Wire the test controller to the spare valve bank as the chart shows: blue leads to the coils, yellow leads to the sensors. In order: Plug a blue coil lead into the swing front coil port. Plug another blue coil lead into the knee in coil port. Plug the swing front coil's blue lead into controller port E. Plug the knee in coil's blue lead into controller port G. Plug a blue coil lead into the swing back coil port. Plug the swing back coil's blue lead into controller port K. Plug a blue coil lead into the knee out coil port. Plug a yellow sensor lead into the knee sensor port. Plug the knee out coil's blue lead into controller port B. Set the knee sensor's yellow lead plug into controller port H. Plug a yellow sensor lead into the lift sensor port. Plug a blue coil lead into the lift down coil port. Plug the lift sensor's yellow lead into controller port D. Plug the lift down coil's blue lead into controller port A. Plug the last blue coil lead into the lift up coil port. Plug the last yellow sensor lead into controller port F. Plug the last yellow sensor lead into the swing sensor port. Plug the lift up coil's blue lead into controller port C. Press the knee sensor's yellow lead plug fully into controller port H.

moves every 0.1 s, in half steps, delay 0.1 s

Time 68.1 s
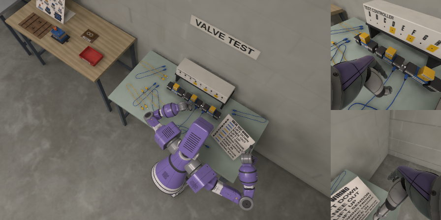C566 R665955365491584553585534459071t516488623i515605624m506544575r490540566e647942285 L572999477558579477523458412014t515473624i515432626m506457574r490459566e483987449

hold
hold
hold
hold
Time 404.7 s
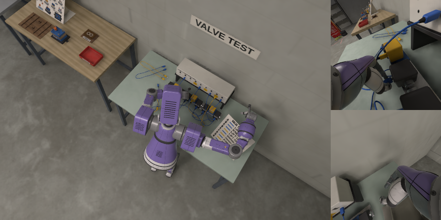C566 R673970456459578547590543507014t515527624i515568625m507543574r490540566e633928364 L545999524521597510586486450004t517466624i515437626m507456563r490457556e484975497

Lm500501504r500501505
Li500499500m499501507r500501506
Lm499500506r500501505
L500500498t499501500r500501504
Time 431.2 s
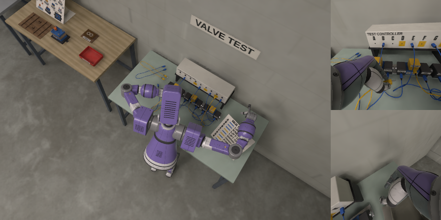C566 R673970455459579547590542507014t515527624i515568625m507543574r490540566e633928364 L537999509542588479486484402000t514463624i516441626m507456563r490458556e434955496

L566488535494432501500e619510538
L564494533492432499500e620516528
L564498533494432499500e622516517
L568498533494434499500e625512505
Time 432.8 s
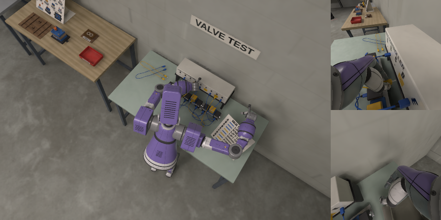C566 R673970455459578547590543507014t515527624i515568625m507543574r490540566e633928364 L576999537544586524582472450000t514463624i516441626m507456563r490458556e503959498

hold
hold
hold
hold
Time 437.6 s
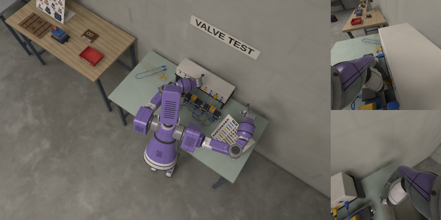C566 R667968457456579543589542515014t515527624i515568625m507543574r490540566e634928365 L580999543540589520584473452000t514462624i519439627m507455563r490457555e513953494

R407480538500456502500 L495494494t499502499i499499499
R396490543500454502500 L485484488500502500500t500502499i500499499
R394500545500456500500 L470474479500506500500t500506500i499496500m500501502r500501502
R398512545500456500500 L437468476500514498500t501509500i499493499m500499504r500501505
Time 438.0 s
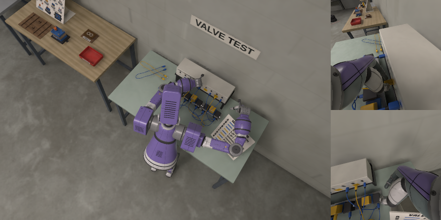C566 R647964465445578528581542541014t515527624i515568625m507543574r490540566e636933369 L579999541541589520583473452004t512465624i515437626m507455563r490457555e510953496

R408522542500458502500 L409468473499522494500t502507501i499495500m500500505r500503506e369498552
R421528536500466502500 L387472478499530494500t502504500i500498499m500503505r500502507e346496544
R435530529500472500500 L377478481499534494500t502502500i500501500m500503505r500501505e340498527
R456524519500480500500 L376482483497534494500m499501504r500500504e336498509
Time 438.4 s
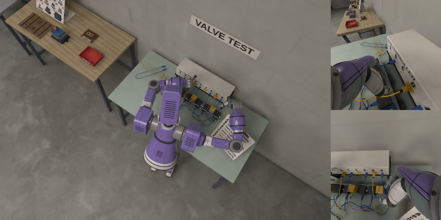C566 R627968473439578511566543562014t515527624i515568625m507543574r490540566e639943379 L563997536546588514574471440014t514473624i515431626m507456568r490460562e486953505

R473516509500488500500 L376488487497536494500i500501500m499499504e338496491
R486508503500494500500 L375490493495536494500m500500502e340494475
L377492497495536494500m500500502e345488458
L377496497495536492500m500499501
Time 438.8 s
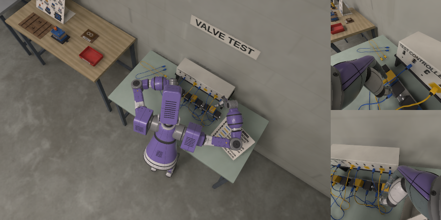C566 R620971475438579504559542569014t515527624i515568625m507543574r490540566e639946383 L537993533552585501555467423014t515474624i515432625m506457573r490460566e452952503

R502498500 L379494499497536492500m500499501
L375496495495536494500
L375494495495538494500
L377494495495536494500
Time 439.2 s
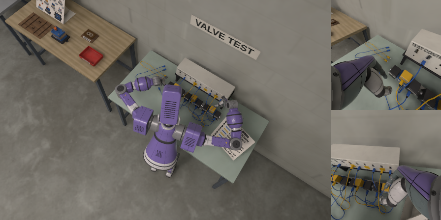C566 R620971475438578504559542569014t515527624i515568625m507543574r490540566e639947383 L511992531554583485532463413014t515474624i515432625m506456574r490460566e423949489

L385496494495534494500
L401496494495530494500
L421496494496526496500
L443498496498518498500
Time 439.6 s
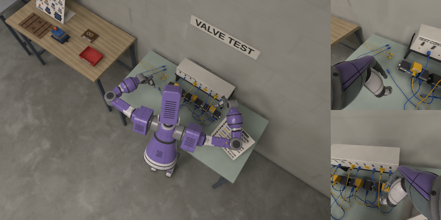C566 R620971475438578504559542569014t515527624i515568625m507543574r490540566e639947383 L487991529552580470509459409014t515474624i515432625m506456574r490460566e406944471

L466500498498512500500
L484502498
hold
L500500500
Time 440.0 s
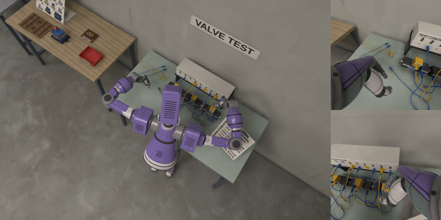C566 R620971475438579504559542569014t515527624i515568625m507543574r490540566e639947384 L479991528550579464500458409014t515474624i515432625m506456574r490460566e403942466

hold
hold
B500503500
B500507500
B501513500
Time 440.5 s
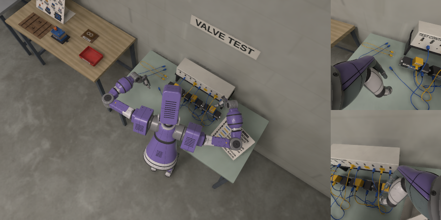C566 R620971475438578504559542569014t515527624i515568625m507543574r490540566e639947384 L479991528549579463500458409014t515474624i515432625m506456574r490460566e403942467

B501519500
B501525500
B501529500
B502532500
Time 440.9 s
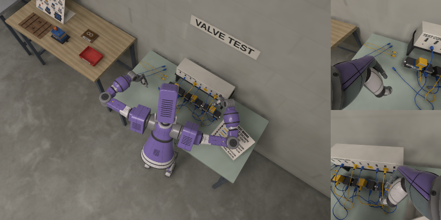C566 R614971478438578504559542569014t515527624i515568625m507543574r490540566e632947387 L472991531549579463500458409014t515474624i515432625m506456574r490460566e396942470

B502534500
B502536500
B501537500
B501537500
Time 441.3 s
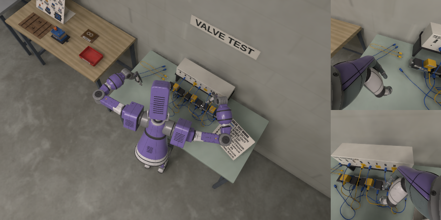C566 R600971484438579504559542569014t515527624i515568625m507543574r490540566e619947392 L459991537550579463500458409014t515474624i515432625m506456574r490460566e383942475

B501536500
B502534500
B502531500
B502526500
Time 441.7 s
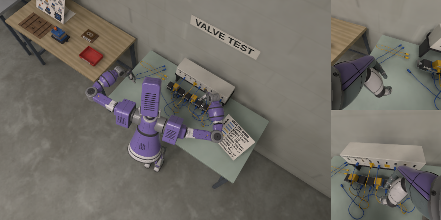C566 R586971490438579504559542569014t515527624i515568625m507543574r490540566e605947398 L444991542550579463500458409014t515474624i515432625m506456574r490460566e369942481

B501522500
B500517500
B500512500
B500507500
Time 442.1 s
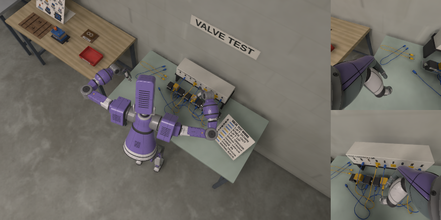C566 R577971494438579504559542569014t515527624i515568625m507543574r490540566e596947402 L435991546550579463500458409014t515474624i515432625m506456574r490460566e360942485

L502500500
hold
hold
hold
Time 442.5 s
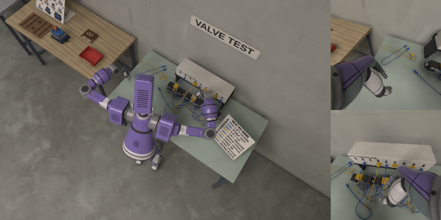C566 R575971494438579504559542569014t515527624i515568625m507543574r490540566e595947403 L434991547550579463500458409014t515474624i515432625m506456574r490460566e359942486

hold
R487504509502502498500
R472510521504506498500
R446520538508510495500
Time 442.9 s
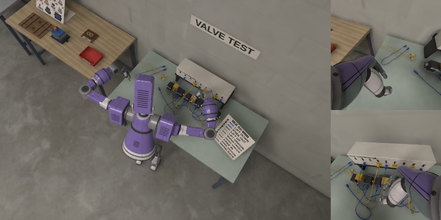C566 R575971495439579505559542569014t515527624i515568625m507543574r490540566e595947403 L434991547550579463500458409014t515474624i515432625m506456574r490460566e359942486

R423532550511514493500
R406548558513518489500
R400558561513518489500
R396568563513518489500
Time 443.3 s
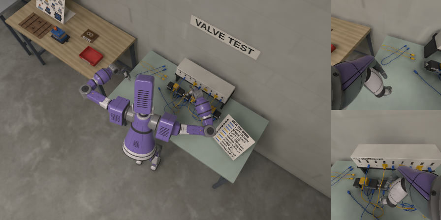C566 R560978505444581516568534565014t515527624i515568625m507543574r490540566e594955412 L434991547549579463500458409014t515474624i515432625m506456574r490460566e359942486

R400570563513518489500
R406572560513518489500
R411572556513518489500
R417578551511518487500e434568577
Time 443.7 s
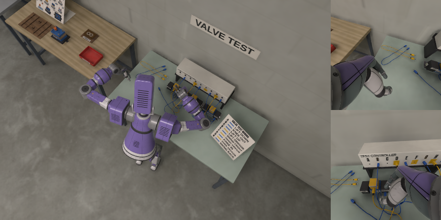C566 R540993518454583530578522559014t515527624i515568625m507543574r490540566e586972432 L434991547549579463500458409014t515474624i515432625m506456574r490460566e359942486

R417584551509516487500e427564572
R421590551509516487500e420564563
R421596553509516489500e413562555
R427594552509514489500e412552547
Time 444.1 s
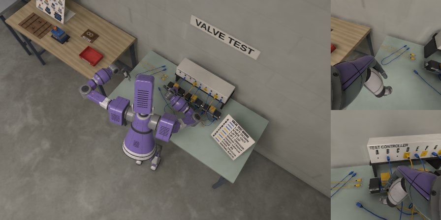C566 R522999529465584541586512550014t515527624i515568625m507543574r490540566e571986448 L434991547549579463500458409014t515474624i515432625m506456574r490460566e359942486

R435594549507512489500e414544539
R448586542505510489500e425534530
R459574534505508491500e438524523
R476552523
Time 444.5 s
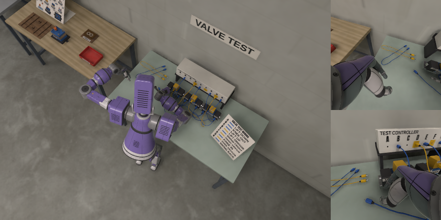C566 R508999540475584548590503543014t515527624i515568625m507543574r490540566e553995456 L434991547549579463500458409014t515474624i515432625m506456574r490460566e359942486

R489534513500504498500
R498518504500502500500
hold
R502502500
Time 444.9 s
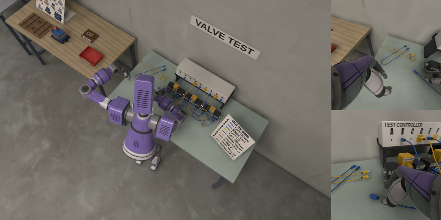C566 R504999543478584550592500540014t515527624i515568625m507543574r490540566e547998458 L434991547550579463500458409014t515474624i515432625m506456574r490460566e359942486

hold
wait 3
R502500500
hold
hold
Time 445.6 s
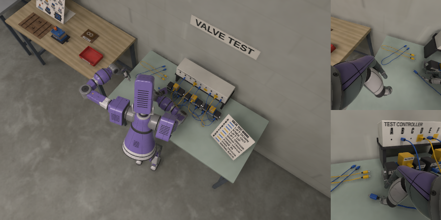C566 R505999543478584550592500540014t515527624i515568625m507543574r490540566e547998458 L434991547550579463500458409014t515474624i515432625m506456574r490460566e359942486

hold
R497506510
R492512521500502500500
R483522534500504500500
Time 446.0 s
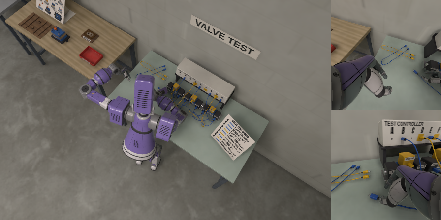C566 R505999545478584550592500540014t515527624i515568625m507543574r490540566e547998458 L434991547550579463500458409014t515474624i515432625m506456574r490460566e359942486

R480532542500504500500
R484538536
R490538523500502500500
R497530508
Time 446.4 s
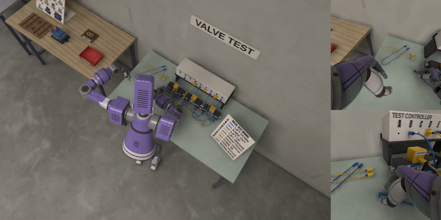C566 R501999552479584550593500538014t515527624i515568625m507543574r490540566e539998462 L434991547550579463500458409014t515474624i515432625m506456574r490460566e359942486

R498520502
R500510500
hold
R500500500
